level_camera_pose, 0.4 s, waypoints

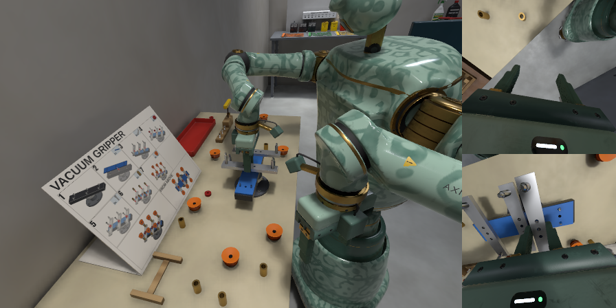R 23 444 604, -1 100 1, -26 1 -97, 27. L 140 384 268, 0 100 1, 93 0 38, 74. Base. Camera 566, -4 55 83, 100 7 0
R506611401499600501474501403027 L535596317500600501593500538074 B500500500

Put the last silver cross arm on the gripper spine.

R503615390499600500475500403000
